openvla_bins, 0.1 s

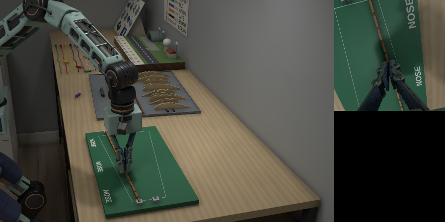R -124 160 1198, -2 90 43, -94 13 -31, 3. Base. Camera 1537, 3 -91 -42

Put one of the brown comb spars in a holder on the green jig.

128 128 128 128 128 128 0 128 128 128
